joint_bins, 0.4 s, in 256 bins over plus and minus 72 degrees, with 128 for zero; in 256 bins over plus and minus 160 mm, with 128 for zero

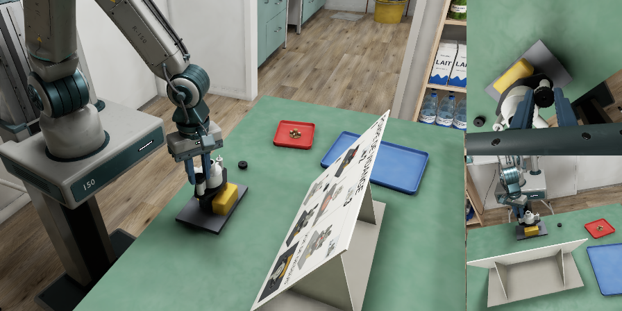R joints 10 20 21 129 -13 33 -133, 432 54 137, 0 0 -100, -45 -89 0, 26. Torso joints 539. Camera 891 -442 674, -48 66 -59, 83 56 -4

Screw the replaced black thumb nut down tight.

113 127 111 128 139 127 193 0 128
